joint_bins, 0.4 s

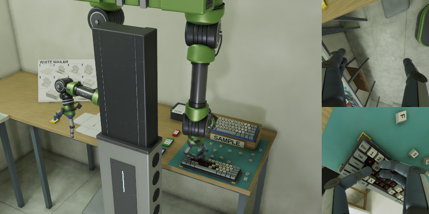R joints -10 -13 85 29 -94 51, 300 -133 831, 5 -4 -100, 71 -71 6, 14, tips 0 -16 129, 12 16 131, -12 15 131. L joints 91 -14 112 -13 -115 -18, 46 524 976, -4 36 -93, -27 -90 -33, 126, tips 0 75 145, 12 -74 147, -12 -74 147. Torso joints 833. Base. Camera -1126 -686 1933, 78 42 -47, 47 -88 0

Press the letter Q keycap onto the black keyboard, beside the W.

128 127 131 128 126 129 40 128 128 128 128 128 128 128 128 128 128 128 128 128 128 128 255 128 128 128 128 128 128 128 128 128 128 128 128 128
